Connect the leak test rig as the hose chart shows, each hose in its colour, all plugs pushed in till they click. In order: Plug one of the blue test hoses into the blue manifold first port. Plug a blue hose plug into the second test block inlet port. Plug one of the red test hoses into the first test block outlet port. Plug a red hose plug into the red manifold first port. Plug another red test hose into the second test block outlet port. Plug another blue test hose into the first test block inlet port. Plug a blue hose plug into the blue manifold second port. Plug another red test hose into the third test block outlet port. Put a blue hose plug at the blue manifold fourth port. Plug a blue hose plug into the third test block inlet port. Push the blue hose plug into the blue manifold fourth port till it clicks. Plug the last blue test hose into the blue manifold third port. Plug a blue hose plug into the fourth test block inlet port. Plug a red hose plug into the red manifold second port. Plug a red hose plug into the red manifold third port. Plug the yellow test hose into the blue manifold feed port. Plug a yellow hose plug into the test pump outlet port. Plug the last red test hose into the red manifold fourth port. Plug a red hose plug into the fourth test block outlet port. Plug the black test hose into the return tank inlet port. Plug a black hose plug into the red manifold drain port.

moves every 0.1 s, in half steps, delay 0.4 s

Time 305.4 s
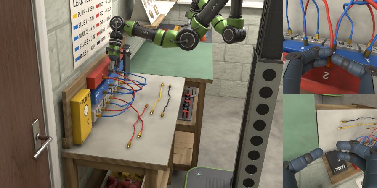C523 R573617765469590468496465406025t500478630i512520631m488520630e630602703 L466639638498598522480521404002t500510628i512496631m488488630e552589619

Lt500493496i500507496m500506498
L478498501
L494498499t500492495i500508495m500507497
L502500496t500496498i500504498m500503499
L503500497t500500499i500500501m500500499
Lt500502500i500498501m500498500
Lt500503500i500496500m500497500
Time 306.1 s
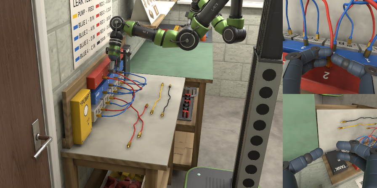C523 R573617765469590468496465406025t500478630i512520631m488520630e630602703 L466639638497598522480521404001t500510628i512496631m488488630e552589619

Lt500505500i500495500m500495500
Lt500508500i500486500m500492500
Lt500507501i500484500
Lt500505501i500489500m500497500
